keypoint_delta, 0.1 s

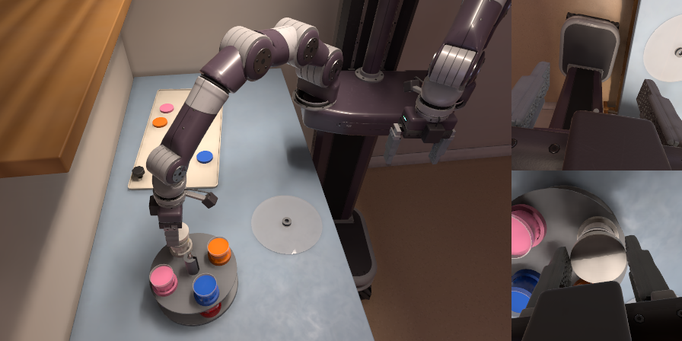R -200 693 472, -12 99 -1, -12 0 99, 58. L 355 530 562, 0 100 0, -100 0 0, 94. Base. Camera 853, 0 72 70, 100 0 0

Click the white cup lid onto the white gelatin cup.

R500516500498499513501500484 L500500500 B500500500
